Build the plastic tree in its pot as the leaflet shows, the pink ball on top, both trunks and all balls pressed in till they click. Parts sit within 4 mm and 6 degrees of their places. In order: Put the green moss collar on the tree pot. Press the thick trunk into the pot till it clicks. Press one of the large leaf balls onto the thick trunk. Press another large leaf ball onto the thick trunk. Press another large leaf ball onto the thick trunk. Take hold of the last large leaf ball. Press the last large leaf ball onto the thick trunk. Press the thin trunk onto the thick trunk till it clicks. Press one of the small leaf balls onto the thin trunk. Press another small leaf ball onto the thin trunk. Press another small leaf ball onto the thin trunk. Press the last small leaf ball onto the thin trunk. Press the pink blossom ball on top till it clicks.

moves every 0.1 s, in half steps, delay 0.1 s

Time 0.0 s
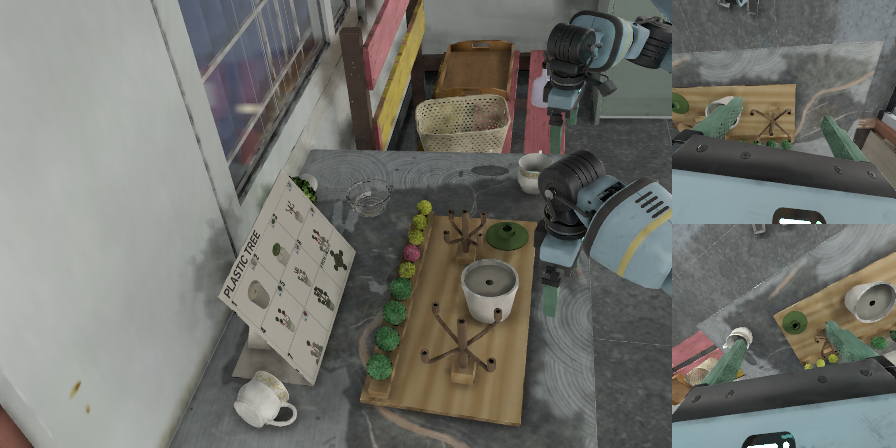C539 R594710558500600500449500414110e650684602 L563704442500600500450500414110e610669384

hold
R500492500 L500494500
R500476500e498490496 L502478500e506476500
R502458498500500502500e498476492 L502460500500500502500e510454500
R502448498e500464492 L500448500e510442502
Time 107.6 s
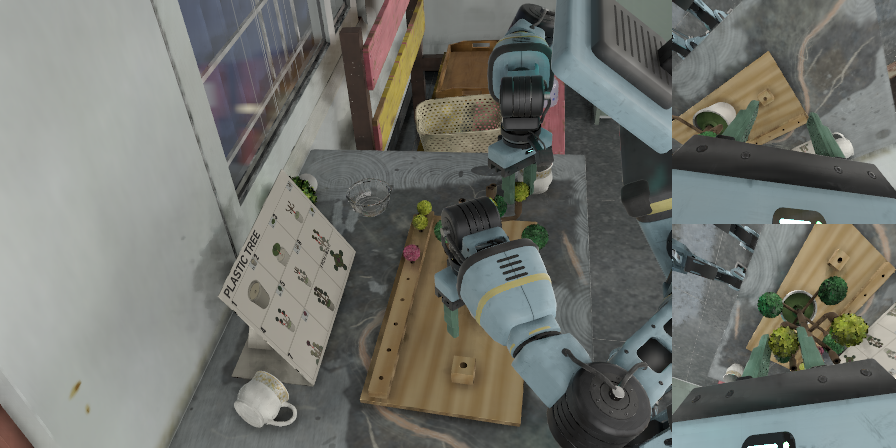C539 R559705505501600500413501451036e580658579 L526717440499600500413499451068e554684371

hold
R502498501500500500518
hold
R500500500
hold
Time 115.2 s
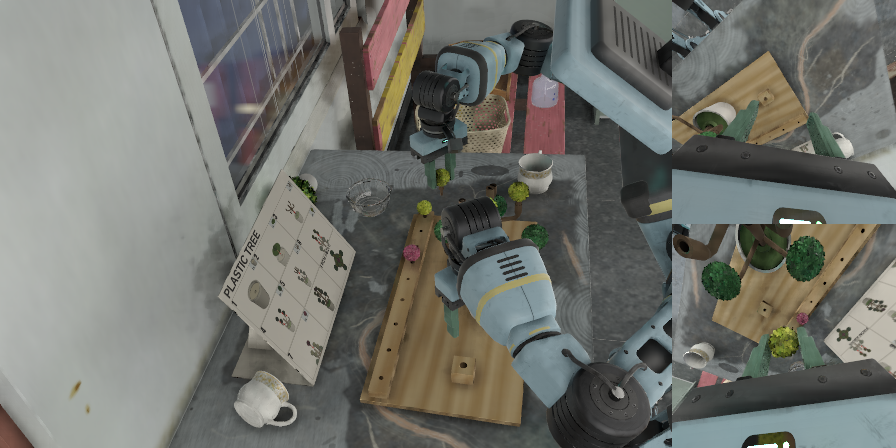C539 R526712535500600500413500451036e580669589 L526717440499600500413499451068e554684371

R517430426
R520438423
R522448422
R518462436
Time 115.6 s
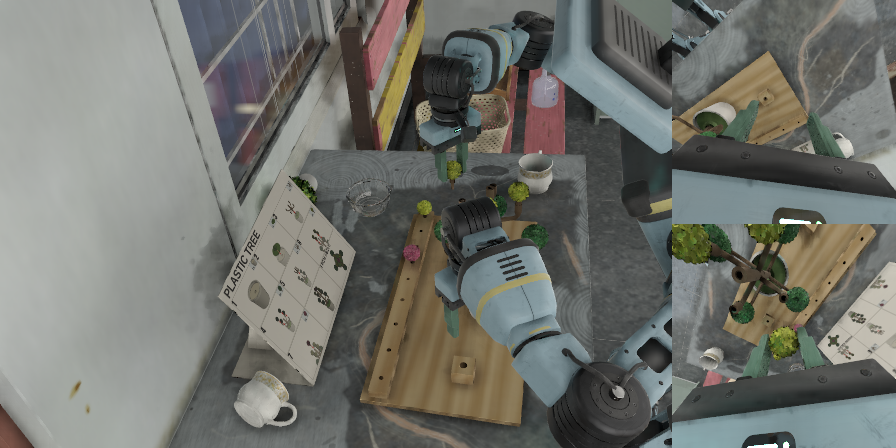C539 R531698519500600500413500451036e578660578 L526717440499600500413499451068e554684371

R514476456
R506488479
hold
hold
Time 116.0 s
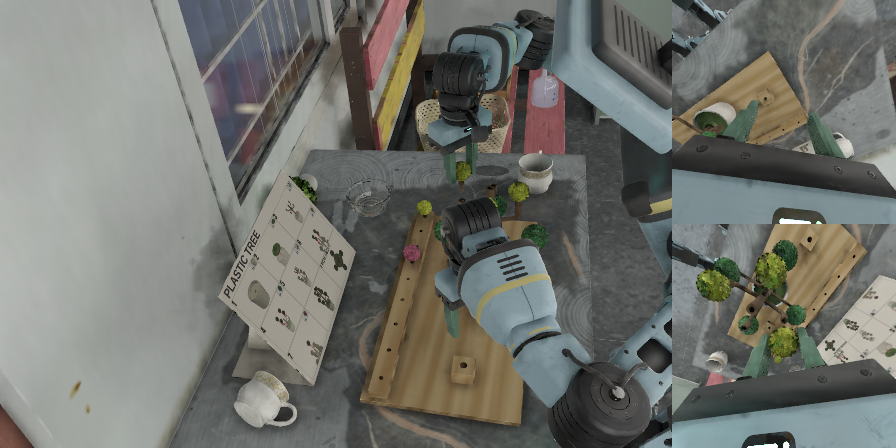C539 R533695513500600500413500451036e577658574 L527717440499600500413499451068e554684371

hold
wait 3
R501510498
R503520495
R501524496
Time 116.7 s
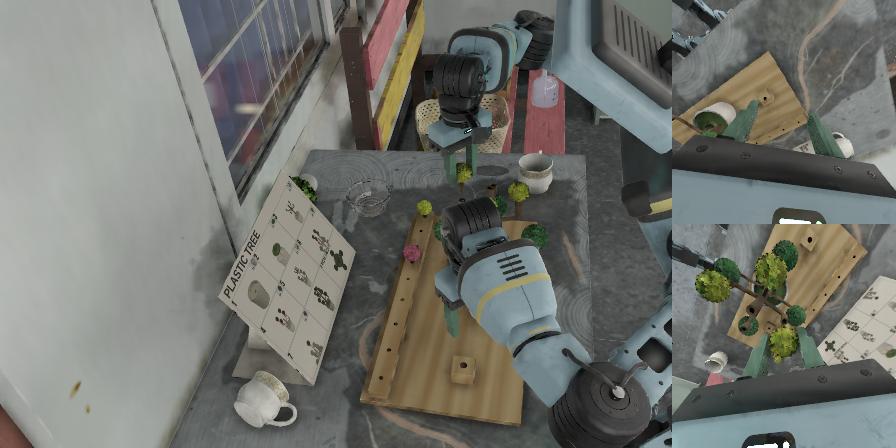C539 R533697512500600500413500451036e577659574 L526717440499600500413499451068e554684371

R501524498
R500522500
R500518500
R500510500
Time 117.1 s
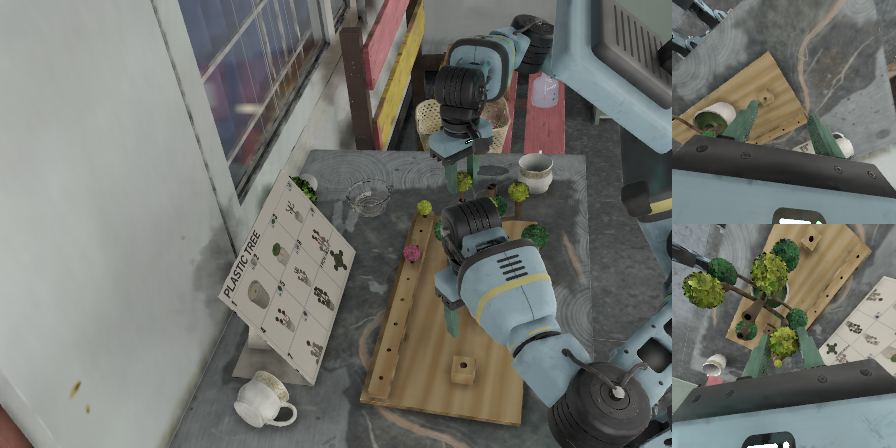C539 R533702512500600500413500451036e576662575 L526717440499600500413499451068e554684371

hold
hold
R500508500
R501516502
R501518502
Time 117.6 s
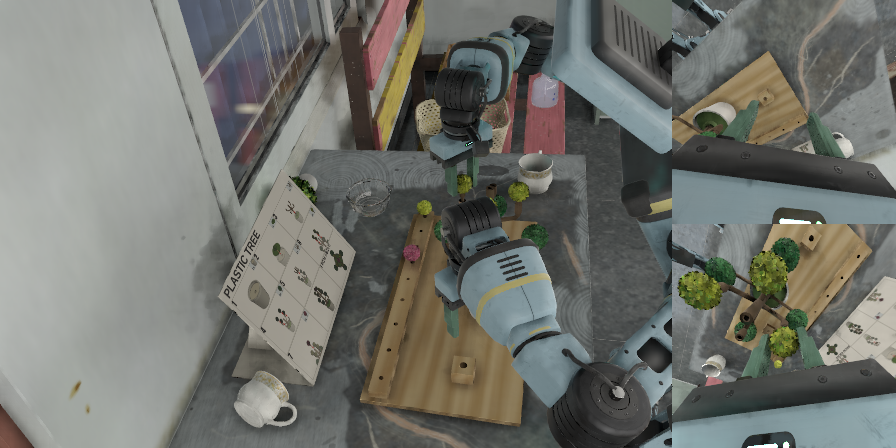C539 R533703512500600500413500451036e576663575 L526717440499600500413499451068e554684371

R500514500
R500508500
R500506500
hold
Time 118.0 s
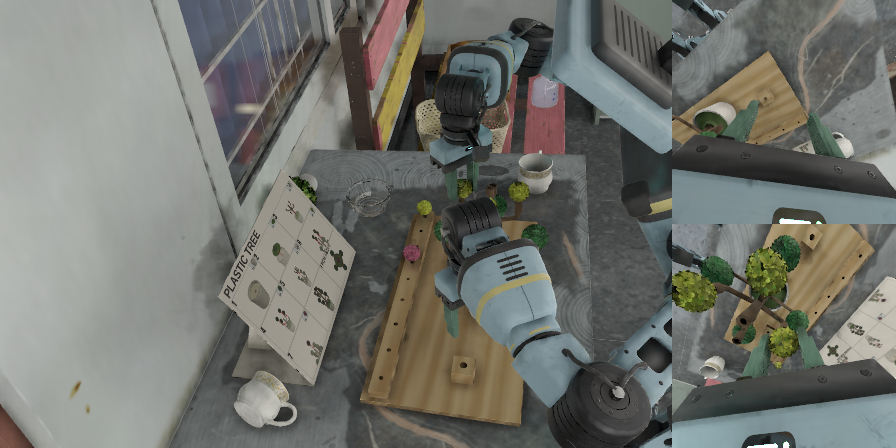C539 R533705512500600500413500451036e576663576 L526717440499600500413499451068e554684371

hold
hold
R502504499
R502500499
hold
R500498500
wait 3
R500500500500500500518
hold
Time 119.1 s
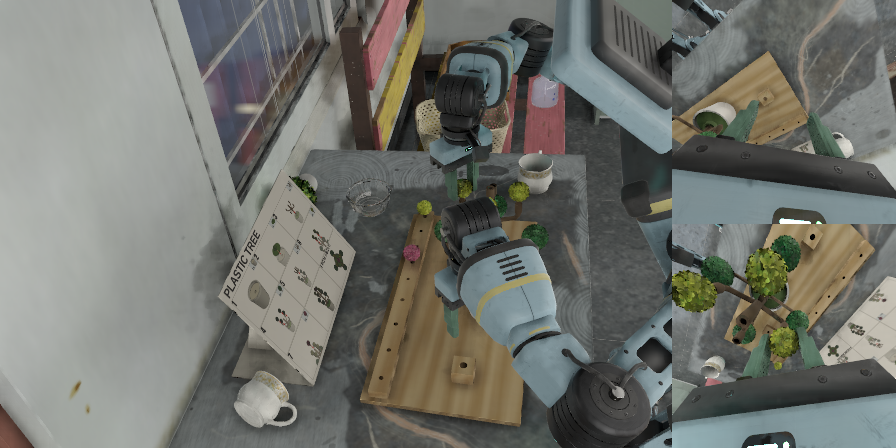C539 R533705512500600500413500451039e576663575 L526717440499600500413499451068e554684371

hold
hold
hold
R500480500
R499460502
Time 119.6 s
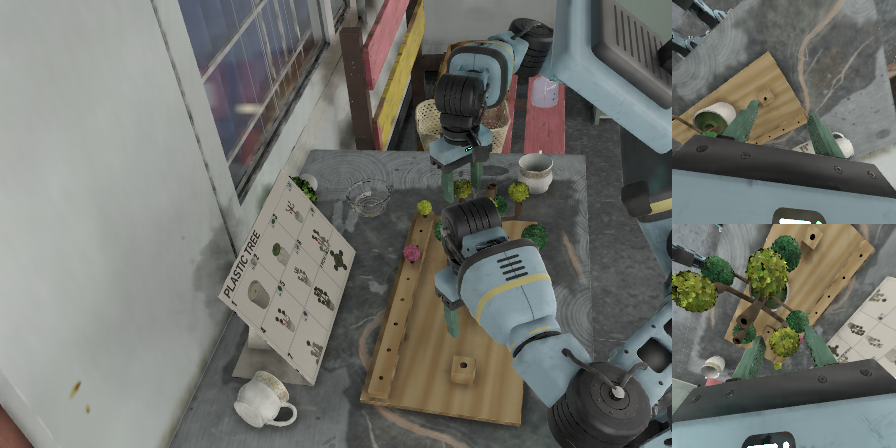C539 R533705512500600500413500451054e576663575 L526717440499600500413499451068e554684371

R496452520
R493464544e517482522
R487496575
R483532595
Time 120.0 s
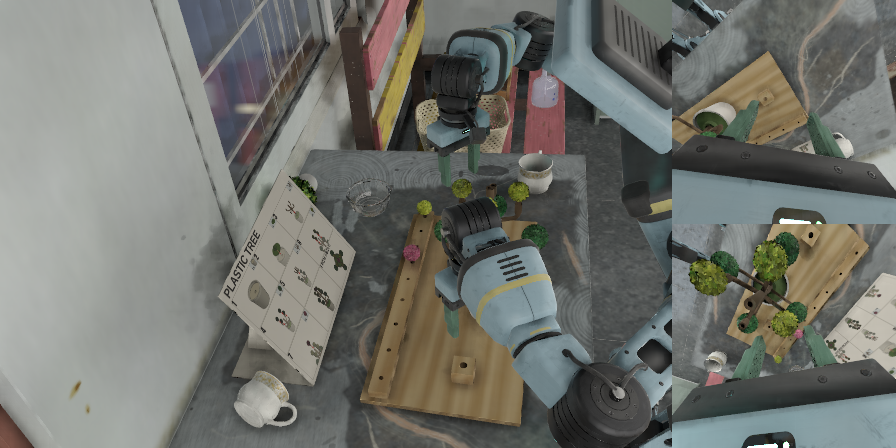C539 R532696519500600500413500451054e579660580 L526717439499600500413499451068e554684371

R482560598
R481570589
R483578582
R484582576
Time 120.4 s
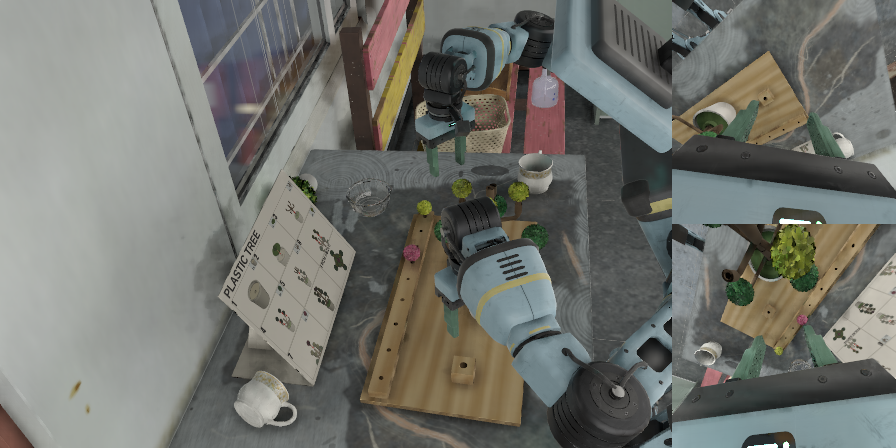C539 R528709539500600500413500451054e582669593 L526717440499600500413499451068e554684371

R487584575
R487582575e523538541
R487582575
R489582574
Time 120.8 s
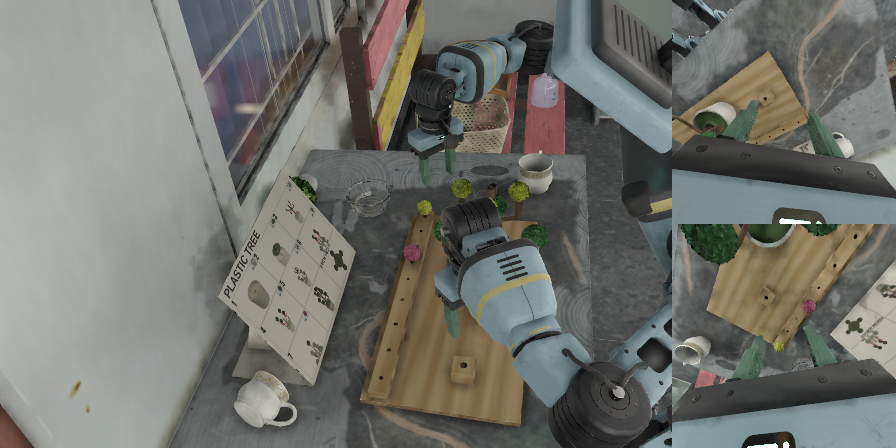C539 R524727555500600500413500451054e586679602 L526717440499600500413499451068e554684371

R489582574
R488582577
R488582577
R489580574
